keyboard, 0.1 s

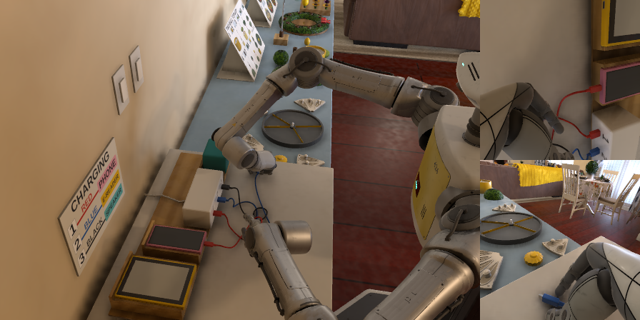R 75 988 1182, -16 90 41, 93 0 37, 10, tips 16 32 134, 16 69 136, 6 47 80, -11 43 71. L 31 898 839, -38 14 92, 7 -98 19, 16, tips 15 -28 134, 16 -74 136, 7 -47 80, -11 -44 71. Base. Camera 1805, 1 63 78, 100 -2 0

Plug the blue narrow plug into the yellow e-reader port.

R> x10 thumb 1 2 -1
